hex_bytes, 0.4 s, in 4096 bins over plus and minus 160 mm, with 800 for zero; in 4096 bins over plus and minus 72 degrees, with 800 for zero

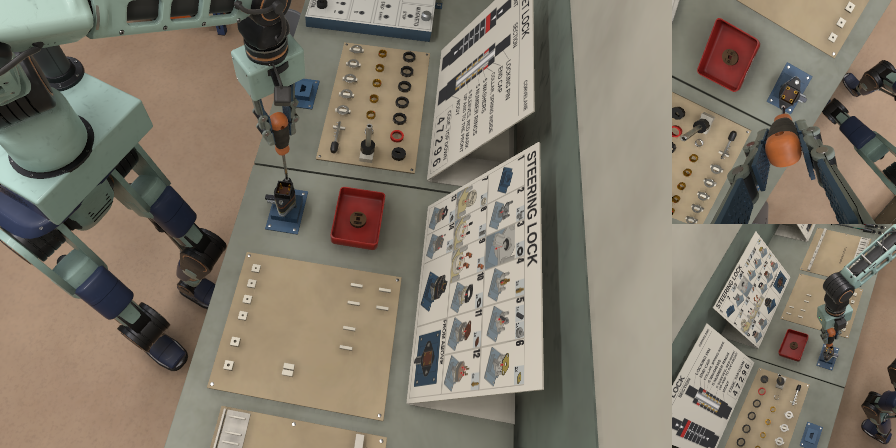R -103 721 599, 0 100 1, -84 0 -55, 31. Base. Camera 1768, 0 87 49, 100 0 0

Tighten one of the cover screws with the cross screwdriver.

7ED804808804807D8CD80800800800
